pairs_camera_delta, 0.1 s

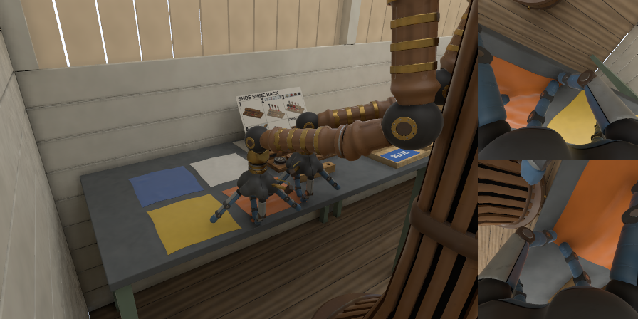R 234 136 1173, 1 91 42, -23 -41 88, 15, tips 0 -17 178, 144 0 159, -1 17 179, -146 0 158. L 59 195 1049, 1 90 43, 22 41 -88, 4, tips 0 12 178, 146 0 157, 0 -11 179, -146 0 157. Base. Camera 640, -1 -91 -42

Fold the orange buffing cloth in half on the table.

R: position x=+2 y=+2 z=+0 rotation rx=-0.1 ry=+0.1 rz=-0.3 grip=+5 thumb thumb_x=+0 thumb_y=-6 thumb_z=+2 index index_x=+2 index_y=+0 index_z=-2 middle middle_x=-1 middle_y=+0 middle_z=+0 ring ring_x=+0 ring_y=+0 ring_z=+0 | L: position x=+2 y=+4 z=-1 rotation rx=-0.4 ry=+0.1 rz=-0.2 grip=-2 thumb thumb_x=+0 thumb_y=+0 thumb_z=+0 index index_x=+0 index_y=+0 index_z=+0 middle middle_x=+1 middle_y=+3 middle_z=-2 ring ring_x=+0 ring_y=+0 ring_z=+0 | base forward=+0 left=+0 turn_left=+0.0
